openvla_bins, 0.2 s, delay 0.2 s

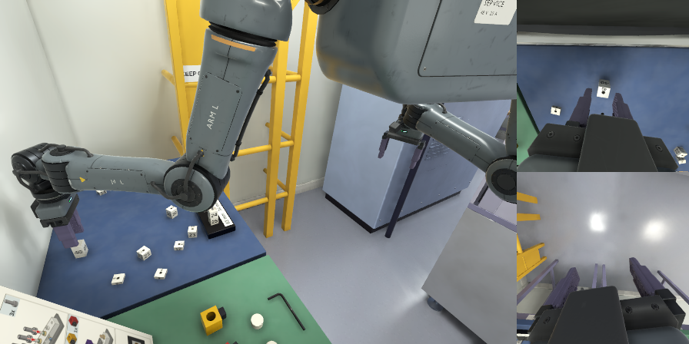R 479 -45 869, -3 87 50, 72 37 -59, 94. L -467 161 633, -3 87 50, -31 -48 82, 40. Base. Camera 538, 3 -87 -50

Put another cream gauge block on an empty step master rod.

128 128 128 128 128 128 255 128 137 132 128 128 128 109 128 128 128
